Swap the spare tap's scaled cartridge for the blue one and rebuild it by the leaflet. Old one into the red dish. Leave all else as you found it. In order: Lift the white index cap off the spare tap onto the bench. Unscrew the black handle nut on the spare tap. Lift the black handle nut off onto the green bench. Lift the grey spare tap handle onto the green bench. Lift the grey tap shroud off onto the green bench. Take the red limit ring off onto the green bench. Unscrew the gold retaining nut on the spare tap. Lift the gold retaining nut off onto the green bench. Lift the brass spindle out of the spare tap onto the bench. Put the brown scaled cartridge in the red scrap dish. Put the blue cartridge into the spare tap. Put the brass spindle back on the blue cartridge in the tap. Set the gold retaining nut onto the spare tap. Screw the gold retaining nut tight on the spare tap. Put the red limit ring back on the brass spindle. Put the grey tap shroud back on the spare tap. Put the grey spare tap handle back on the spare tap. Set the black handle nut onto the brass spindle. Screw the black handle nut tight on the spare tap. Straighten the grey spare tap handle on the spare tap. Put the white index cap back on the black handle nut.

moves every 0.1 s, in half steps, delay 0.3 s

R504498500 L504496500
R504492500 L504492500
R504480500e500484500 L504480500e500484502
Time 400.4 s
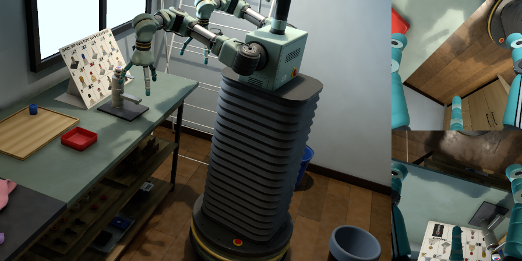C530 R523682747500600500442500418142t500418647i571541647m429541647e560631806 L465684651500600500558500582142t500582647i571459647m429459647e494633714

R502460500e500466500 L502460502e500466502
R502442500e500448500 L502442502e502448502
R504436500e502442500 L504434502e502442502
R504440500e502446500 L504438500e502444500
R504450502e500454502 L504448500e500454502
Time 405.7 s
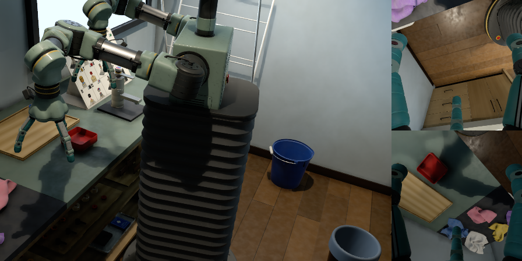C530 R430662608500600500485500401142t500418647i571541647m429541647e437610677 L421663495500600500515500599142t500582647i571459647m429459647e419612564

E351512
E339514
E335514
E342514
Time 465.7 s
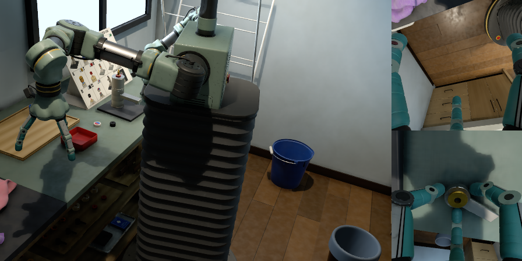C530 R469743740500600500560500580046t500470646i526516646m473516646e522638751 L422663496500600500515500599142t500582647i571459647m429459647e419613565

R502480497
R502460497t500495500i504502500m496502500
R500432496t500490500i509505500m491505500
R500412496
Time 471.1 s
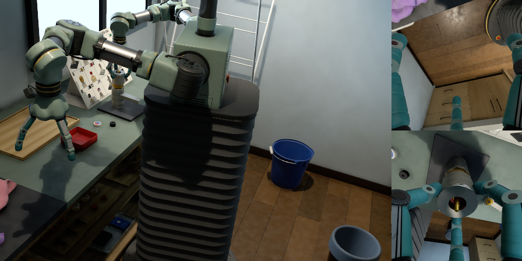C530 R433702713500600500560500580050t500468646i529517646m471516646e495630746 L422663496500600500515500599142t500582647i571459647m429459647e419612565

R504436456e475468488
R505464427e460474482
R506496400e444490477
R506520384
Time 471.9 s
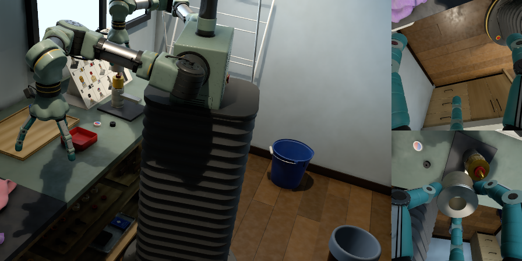C530 R434683698500600500560500580050t500468646i529517646m471516646e488621743 L422663496500600500515500599142t500582647i571459647m429459647e419612565

R509582395
R510588402
R507596414
R506604425
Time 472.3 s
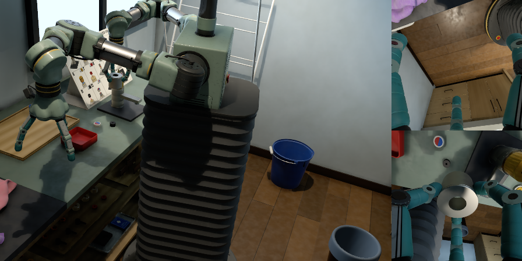C530 R435692679500600500560499580050t500468646i529517646m471516646e473627735 L422663496500600500515500599142t500582647i571459647m429459647e419612565

R504610440
R504610452
R506600469
R505586482
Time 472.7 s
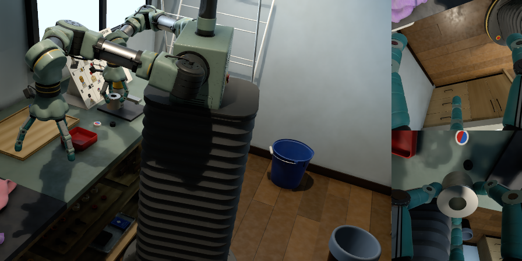C530 R436711661501600500560499580050t500468646i529517646m471516646e461639725 L422663496500600500515500599142t500582647i571459647m429459647e419612565

R502564492
R502544497t500525490i469481484m531483484
R501522498t500510497i487492496m513493496
R503508499499502502500t500499500i500500501m499500500
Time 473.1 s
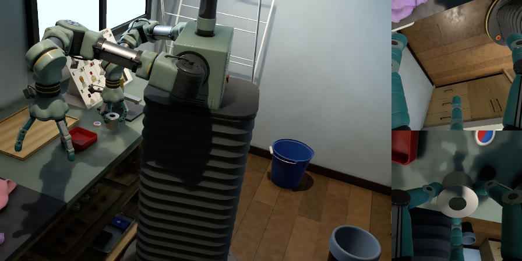C530 R437728654501600500560500580050t500468646i529517646m471516646e458652718 L422663496500600500515500599142t500582647i571459647m429459647e419612565

Rt500498500i501501500m498501500
R502496501500500500500t500497500i502501500m498501500
Rt500497500i503502499m498502500
Rt500491500i508504500m492505500
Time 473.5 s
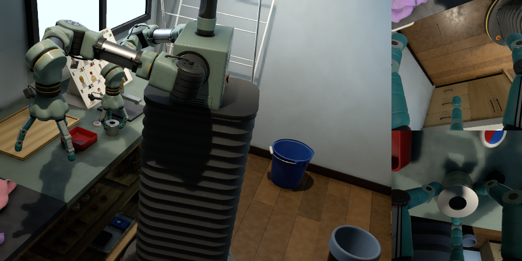C530 R437736654500600500560500580053t500467646i531518647m470517646e458656717 L422663496500600500515500599142t500582647i571459647m429459647e419612565

R503498499i506503500m493504500
hold
Rt500497500
Rm499501500
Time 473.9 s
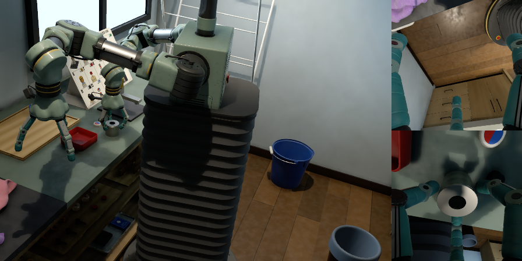C530 R437736654500600500560500580062t500461646i535520646m466519646e458656717 L422663496500600500515500599142t500582647i571459647m429459647e419612565

hold
R502498501
hold
Ri501500500
R502498501
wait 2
R502484501
R502466501t500504500i496498500m503498500
R502440501t500511500i490494500m510494500
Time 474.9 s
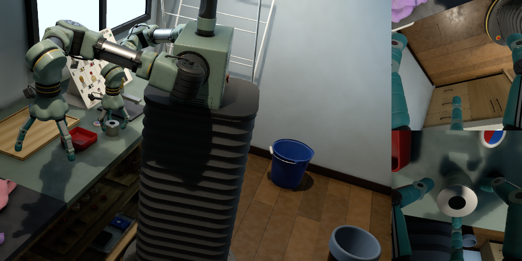C530 R437736654500600500560500580074t500455646i539522646m461522646e458656717 L422663496500600500515500599142t500582647i571459647m429459647e419612565

R501420505t500512500i490494500m510494500
R502402517t500511500i490494500m510494500
R502390533t500502500i496498499m504498499
R503388552t500512496i483491494m516491494
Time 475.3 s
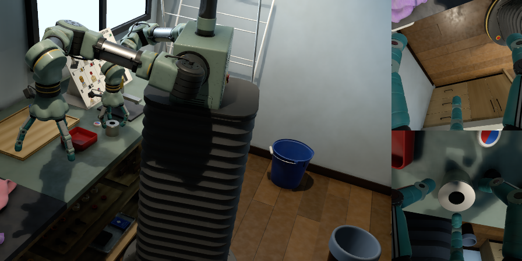C530 R437731654500600500560500580066t500459646i535520647m464520646e458653718 L422663496500600500515500599142t500582647i571459647m429459647e419612565

R500390569t500502500i498499500m502499500
R499400582t500511497i487492495m513492495
R496408592t500498502i504502503m496502503
R497420602t500505499i493496498m507496498
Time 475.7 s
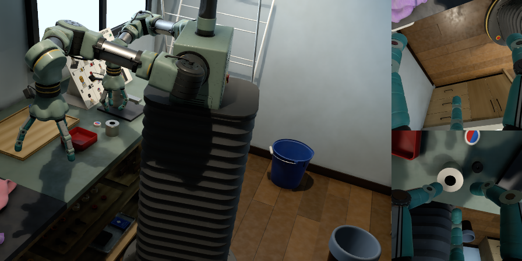C530 R436713659500600500560500580041t500470645i524514645m476514645e460641724 L422663496500600500515500599142t500582647i571459647m429459647e419612565

R496428608t500496502i507504503m494504503
R495438614m495503502
R495444617
R494458619502500501500
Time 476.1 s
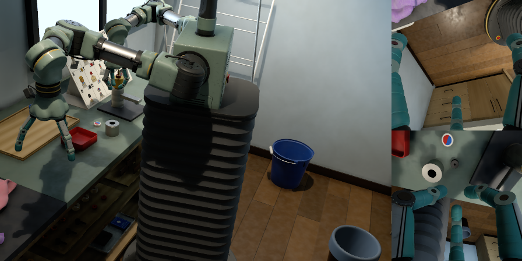C530 R436697674500600499560500580029t500476645i519510645m481511644e472630734 L422663496500600500515500599142t500582647i571459647m429459647e419612565

R494470619
R495490605
R496506588
R500520557
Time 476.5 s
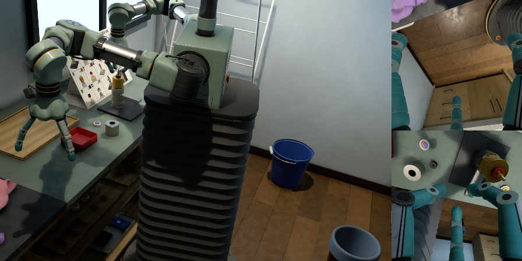C530 R434687695500600499560501580038t500473646i524513646m477513646e487624743 L422663496500600500515500599142t500582647i571459647m429459647e419612565

R500526532
R500518512
hold
hold
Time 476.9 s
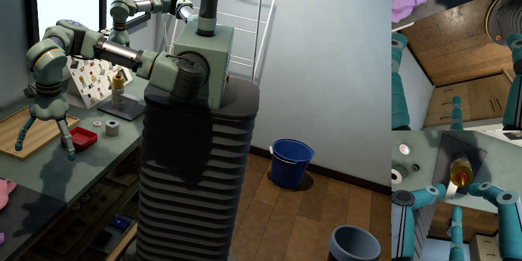C530 R433688712500600499560500580039t500473646i524513646m476514646e495625746 L422663496500600500515500599142t500582647i571459647m429459647e419612565

hold
hold
hold
hold
R502496497
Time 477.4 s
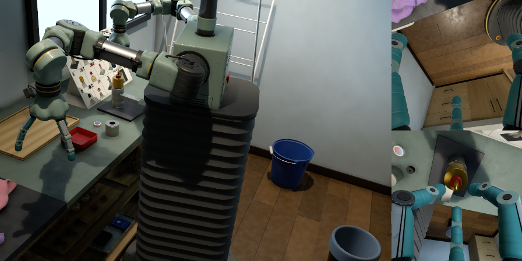C530 R433690714500600500560500580039t500473646i524513646m476514646e496626746 L422663496500600500515500599142t500582647i571459647m429459647e419612565

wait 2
R502512497
R502528497
R502550497
R501560498
R501556498
R503542499t500503500i497498500m503498500
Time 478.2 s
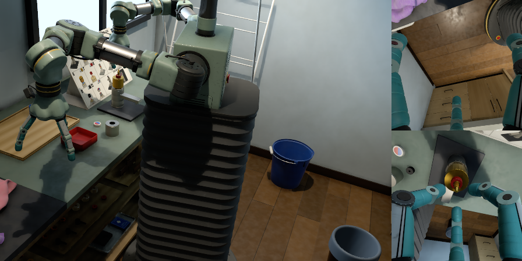C530 R433692713500600500560500580039t500473646i524513646m476514646e496626746 L422663496500600500515500599142t500582647i571459647m429459647e419612565

R504522498t500504500i496498500m504498500
R504508498500502500500t500504500m504498500
R502500497500500500500t500504500i496498500m504498500
Rt500504500i496498500m504498500
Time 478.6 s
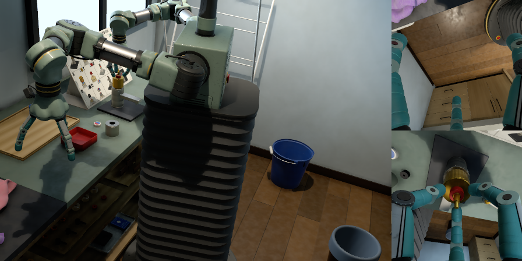C530 R433701714500600500560500580038t500473646i524513646m476514646e495631746 L422663496500600500515500599142t500582647i571459647m429459647e419612565

R501498498t500504500i496498500m504498500
Rt500504500i496498500m504497500
Rt500504500i496498500m504497500
Rt500504500i496498500m504497500
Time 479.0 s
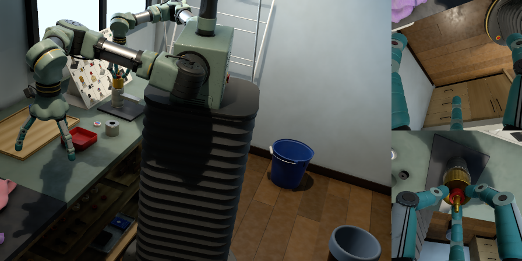C530 R433704713500600500560500580027t500479646i519511646m481511647e495631746 L422663496500600500515500599142t500582647i571459647m429459647e419612565

Rt500499500i501500500m503498500
R501498498t500503498i495497497m506496497
R501488498t500508496i489494494m511493494
R501474498t500511495i486492492m514492492e497484498
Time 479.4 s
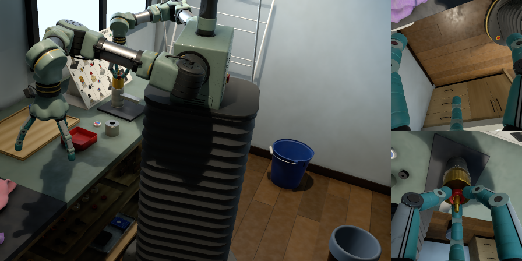C530 R433703713500600500560500580021t500483647i515509647m483510647e494631746 L422663496500600500515500599142t500582647i571459647m429459647e419612565

R503458499
R504448498i487493493
R504436500
R506428506
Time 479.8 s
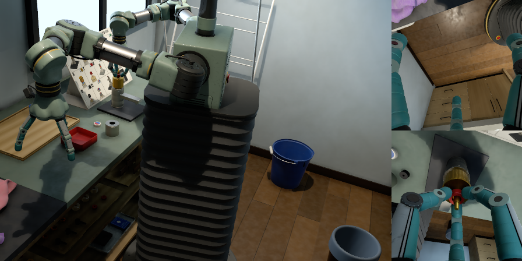C530 R433701714500600500560500580018t500483646i514508646m485509646e495630746 L421663496500600500515500599142t500582647i571459647m429459647e419612565

R517438526
R531460547
R545498571
R552530587
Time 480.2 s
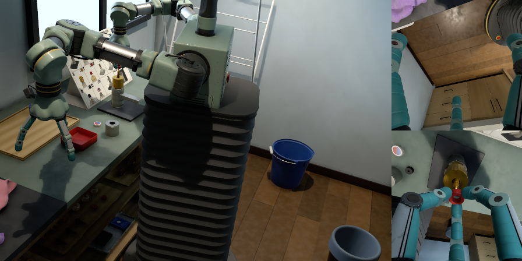C530 R434690714500600500560500580018t500483646i514508646m485509646e496626746 L422663496500600500515500599142t500582647i571459647m429459647e419612565

R554564591
R553584585
R546600572
R540610559
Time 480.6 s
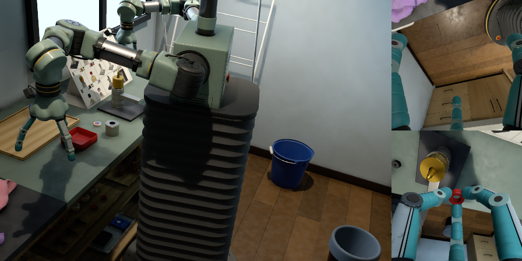C530 R441691727500600500560500580018t500483646i514508646m485509646e506626749 L422663496500600500515500599142t500582647i571459647m429459647e419612565

R531616547
R527622538
R520622530
R516618521
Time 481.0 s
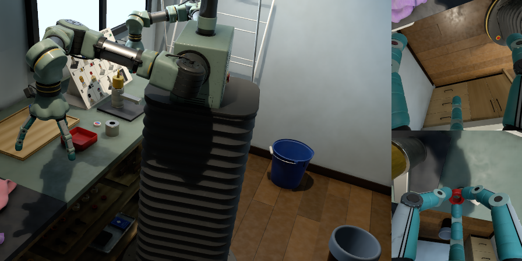C530 R448709740500600500560500580018t500483646i514508646m485509646e515632751 L422663496500600500515500599142t500582647i571459647m429459647e419612565

R509604512i488492494m512492493
R507586504e465524494
R504562500
R504540498t500508496i491494495m509495495
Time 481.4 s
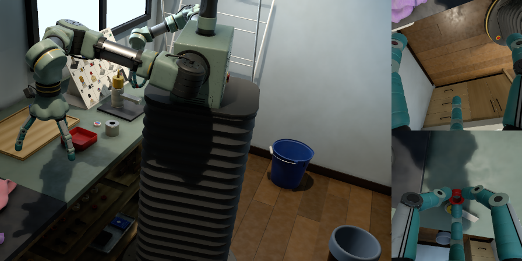C530 R451731746501600500560500580018t500483646i514508646m485509646e514637750 L422663496500600500515500599142t500582647i571459647m429459647e419612565

R502520497t500503499i497498499m503498499
Rt500499500i500501500m499500500
R501498498t500498500i502501500m498501500
Rt500497500i503502500m497501500
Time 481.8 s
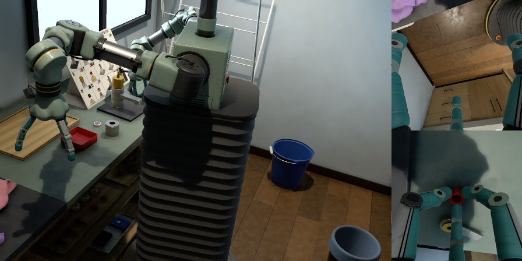C530 R452742746500600500560500580018t500483646i515508646m485508646e509641749 L422663496500600500515500599142t500582647i571459647m429459647e419613565

Rt500496500i504502500m497502500
Rt500493500i507504500m494504500
Rt500494500
Rt500496500
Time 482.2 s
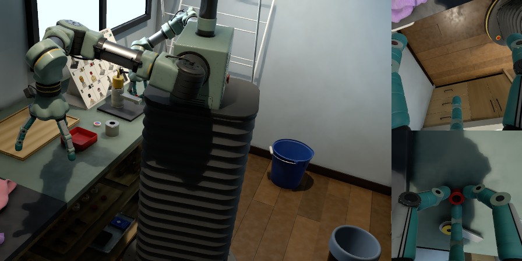C530 R452743746500600500560500580024t500480646i517510646m482510646e508642749 L422663496500600500515500599142t500582647i571459647m429459647e420613565

Rt500498500m498501500
R501494498i501501500
R501482498
R501464498t500495500i504503500m496502500
R502440497500502500500t500487500i511507500m489506500
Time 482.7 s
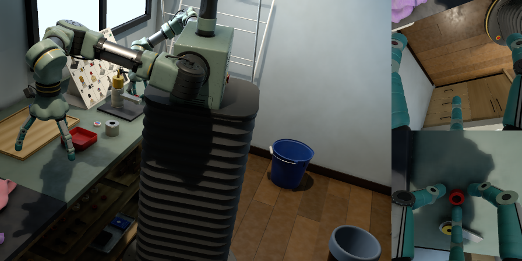C530 R452743746500600500560500580038t500473646i523513646m477513646e508642749 L422663496500600500515500599142t500582647i571459647m429459647e419613565

R500418496500506500500i510506500
R498396492500510500500
R494378487500512500500
R489368480500514500500
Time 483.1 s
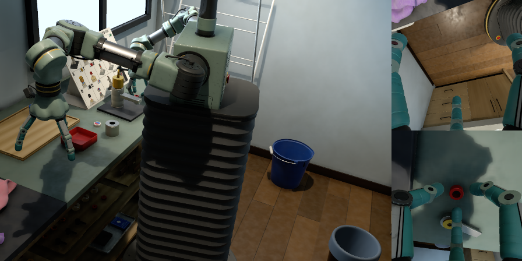C530 R452739746500600500560500580048t500467646i528516647m473516646e511640750 L422663496500600500515500599142t500582647i571459647m429459647e419613565

R486366471500514500500
R481372461500516500500
R476378449500516500500
R468388436501516498500
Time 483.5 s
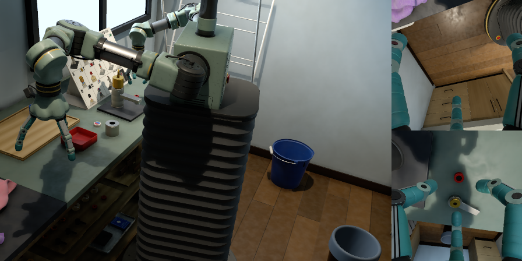C530 R451722745500600500564500576063t500460646i534520646m466519646e517635751 L422663496500600500515500599142t500582647i571459647m429459647e419613565

R463398424499516497500e440464491
R454416412499516497500
R449438404500516500500
R449470407500514500500
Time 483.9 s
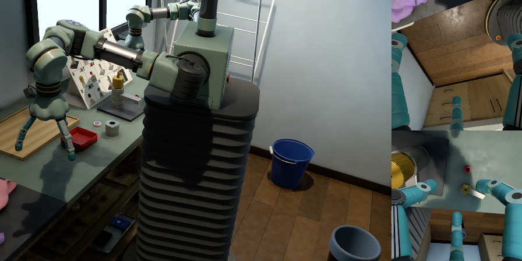C530 R447698737499600500572501569064t500460646i534520646m466520646e516630751 L422663496500600500515500599142t500582647i571459647m429459647e419613565

R456498420500514500500
R470518444500512500500
R483524465500510500500
R495518485
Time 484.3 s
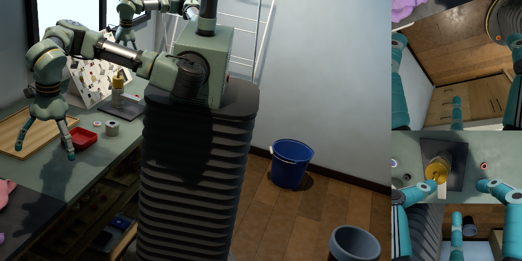C530 R438686721500600500579500562064t500460646i534520646m466520646e503625748 L422663496500600500515500599142t500582647i571459647m429459647e419612565

hold
R501500498
hold
R502496497
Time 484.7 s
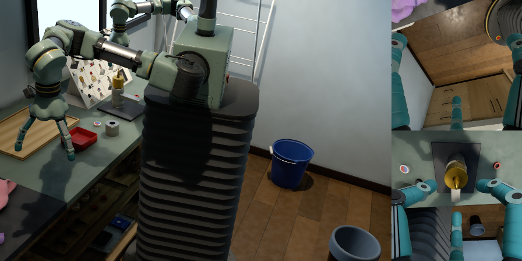C530 R433689714500600500582499557064t500460646i534520646m466520646e496626746 L421663496500600500515500599142t500582647i571459647m429459647e419612565

R502498497
R504510498
R503526499
R502546501
R500560500
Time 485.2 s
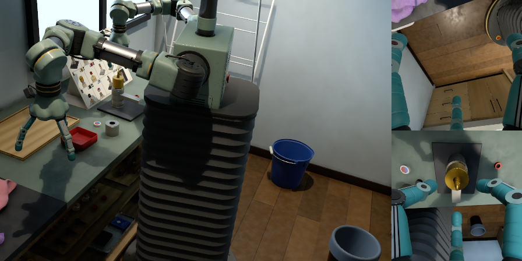C530 R433690713500600500583500557064t500460646i534520646m466520646e495626746 L422663496500600500515500599142t500582647i571459647m429459647e419612565

R501568498
R501566498
R501552498
R502536497499500502500t500504500i497498500m503498500
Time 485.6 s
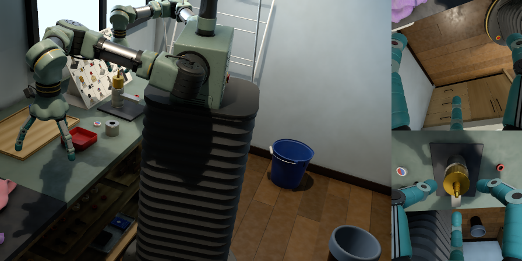C530 R433697714500600500583500557064t500460646i534520646m466520646e495629746 L422663496500600500515500599142t500582647i571459647m429459647e419612565

R504518498499502502500i496497500m504498500
Rt500504500m504498500
Rt500504500i496498500m504498500
Rt500504500i496498500m504498500
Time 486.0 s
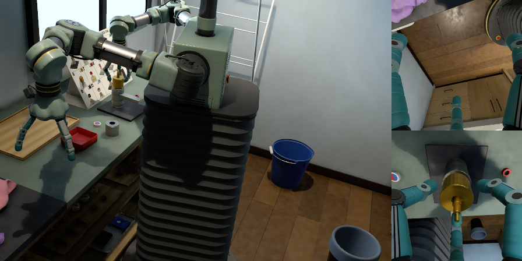C530 R433708714500600500582500557062t500461646i534520646m466519646e494633746 L422663496500600500515500599142t500582647i571459647m429459647e419612565

R502496497500498500500t500504500i496498500m504498500
Rt500504500i496498500m504498500
Rt500499500i496498500m499500500
Rt500507498i491495497m509494497
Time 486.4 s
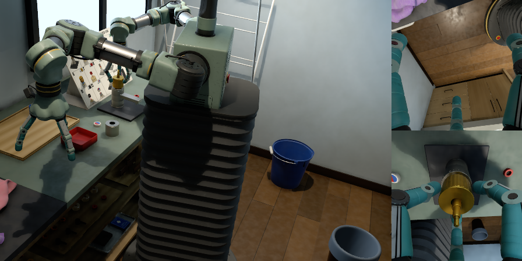C530 R433709714500600500583500556051t500466646i529517646m471517646e494634746 L422663496500600500515500599142t500582647i571459647m429459647e419612565

Rt500521492i474485487m526484487
Rt500533483i461477473m540477473
Rt500535481i459476469m542476469
Rm541476469
hold
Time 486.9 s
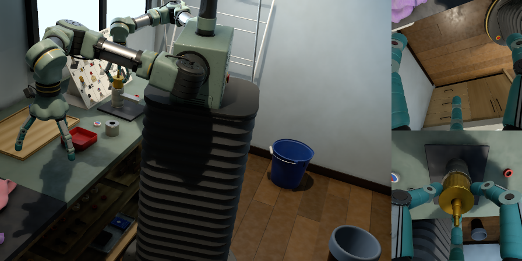C530 R433709714500600500583500556044t500469646i526515646m474515646e494634746 L422663496500600500515500599142t500582647i571459647m429459647e419612565

hold
R502502497500498500500
R502506497500494500500
R502506497500482500500
R502506497500470500500
R504506498500452500500
R504504498500438500500
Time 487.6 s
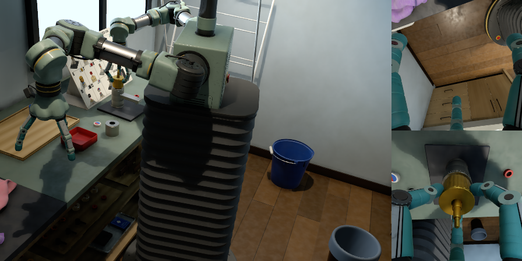C530 R433709713500600500582500557043t500471645i525515646m475516646e494634746 L422663496500600500515500599142t500582647i571459647m429459647e419612565

R505504496500420500500i464473471e492490498
R505502496502404501500i465472472m544479470
R506498497502384501500
R506496497502370501500
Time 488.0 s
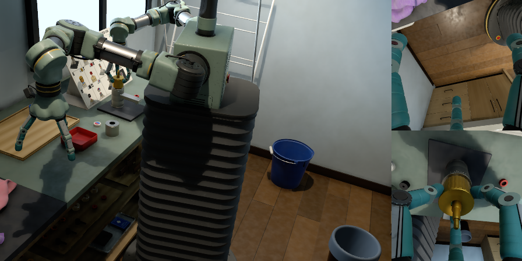C530 R433709714500600499567501575043t500471645i522518645m471513646e494634746 L422663496500600500515500599142t500582647i571459647m429459647e419612565

R504496498500362500500i463473471m543477469
R504496498500362500500
R504494498500362500500
R504494498502362501500e489480496 Le501502503
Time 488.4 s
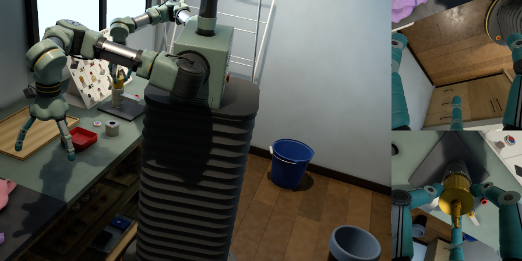C530 R433709713500600500508500600043t500471645i524515646m474515646e493631746 L422663496500600500515500599142t500582647i571459647m429459647e419612565

R504496498500360500500
R504496498500368500500t500526488i469480480m534481479
R503496499500410500500t500509497i488492495m513493495
R503496499500464500500t500499500i500500501m499500500
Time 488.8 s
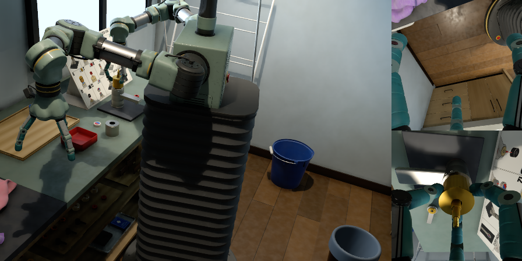C530 R433709713500600500431500573043t500471645i525515646m474516646e493629745 L422663496500600500515500599142t500582647i571459647m429459647e419612565

R501496498500538500500t500498500i501501500m498501500
R501496498500596500500t500497500i502501500m498501500
R503498499500634500500t500496500i502502500m497501500
R503498499500646500500t500493500i507504499m494502500
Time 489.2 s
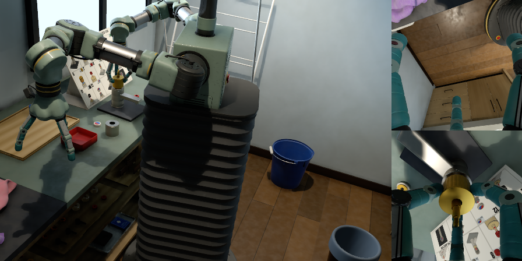C530 R433709713500600500402500522046t500469645i526516646m473516646e492626745 L422663496500600500515500599142t500582647i571459647m429459647e419612565

R503498499500646500500t500495501i506503500
R501496498500646500500t500497501e498510499
R501496498500646500500
R501496498500646500500t500499500
